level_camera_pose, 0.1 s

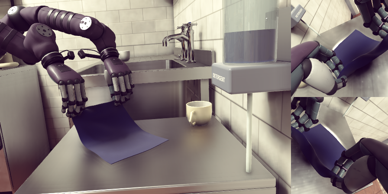R -225 182 716, 0 100 0, 79 0 -61, 0, tips 15 31 140, 22 47 141, 4 45 141, -13 43 136, -27 45 121. L -114 183 814, 0 100 0, -48 0 88, 1, tips 16 -37 138, 21 -58 140, 4 -50 141, -13 -50 136, -27 -52 121. Camera 281, -2 21 98, 100 7 0
R444546429500600500579500439000t500500500i500500500m500500500r500500500l500500500 L472546453500600500452500588001t500500500i500500500m500500500r500500500l500500500

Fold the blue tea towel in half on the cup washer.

R444529429500600500579500439000t501510497i499496498m500496498 L471529454500600500452500588000t500497499m500502499
